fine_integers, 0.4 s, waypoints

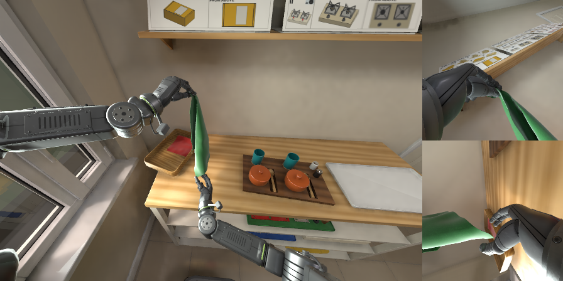R 499 83 971, 69 57 44, 70 -36 -62, 49, tips 13 8 104, 20 70 105, 5 70 105, -8 34 55, -18 33 50. L 560 103 1341, 72 -51 -47, -39 27 -88, 0, tips 13 -37 105, 24 -43 106, 5 -40 105, -8 -36 47, -18 -35 42. Base. Head 4 42. Camera 136 8 1528, 74 5 -67, 7 -100 0
49888,8334,97127,-12417,439,-14882,4914,1291,814,10435,1992,6983,10500,542,6995,10548,-827,3412,5545,-1805,3278,5004,56020,10314,134097,-10889,20816,-12529,0,1288,-3671,10528,2400,-4309,10585,467,-4009,10535,-848,-3570,4724,-1811,-3502,4248,0,0,0,698,7318

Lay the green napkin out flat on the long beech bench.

51217,9517,97964,-12433,503,-14911,4884,1309,836,10436,1994,6968,10499,546,7062,10542,-828,3417,5608,-1790,3279,5058,56069,10255,134079,-10875,20817,-12521,0,1603,-6475,9310,1716,-3080,10075,395,-2847,9847,-901,-3516,4702,-1751,-3425,4306,2,4,0,701,7318
